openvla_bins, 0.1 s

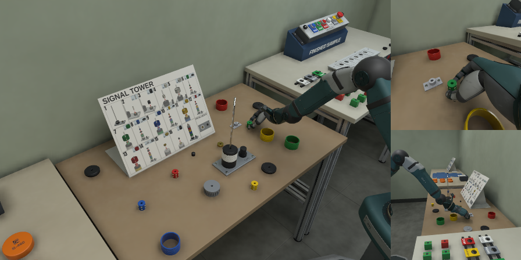R 242 -27 1373, -64 53 56, 19 -59 78, 15, tips 15 25 124, 16 67 126, 6 43 75. Base. Camera 827, 1 -80 -61

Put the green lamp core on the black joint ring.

128 128 128 128 128 128 24 128 129 128 128 127 128 128 128 128 128 128 128
